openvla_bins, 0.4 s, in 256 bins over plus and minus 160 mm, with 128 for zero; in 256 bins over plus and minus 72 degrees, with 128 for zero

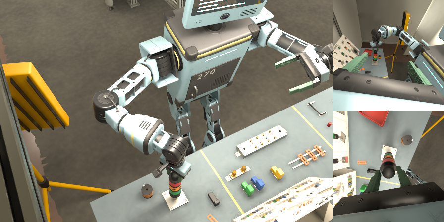R 34 248 1232, 2 59 81, -81 -47 36, 44. L 402 -113 1074, -92 36 18, -19 -78 59, 110. Base. Camera 1376, -2 -59 -80

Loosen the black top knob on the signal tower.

128 128 128 129 172 188 102 128 128 128 128 128 128 255 128 128 128
